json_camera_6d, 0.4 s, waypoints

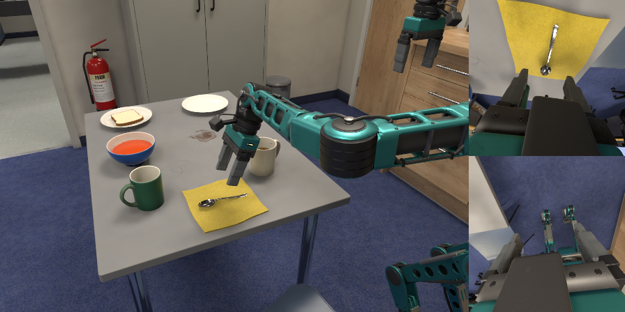R 487 -248 906, 1 85 52, 92 -21 33, 94. L -18 44 854, -33 87 36, 40 48 -78, 65. Camera 1307, -1 -85 -52
{"right": {"position": [0.487, -0.248, 0.906], "rotation": [-0.389, -0.479, 0.787, 0.921, -0.214, 0.325], "gripper": 0.094}, "left": {"position": [-0.018, 0.044, 0.854], "rotation": [0.856, 0.118, 0.503, 0.395, 0.478, -0.785], "gripper": 0.065}}

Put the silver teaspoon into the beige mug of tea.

{"right": {"position": [0.487, -0.248, 0.906], "rotation": [-0.389, -0.479, 0.787, 0.921, -0.215, 0.325], "gripper": 0.094}, "left": {"position": [-0.016, 0.102, 0.890], "rotation": [0.859, 0.120, 0.497, 0.388, 0.481, -0.786], "gripper": 0.022}}
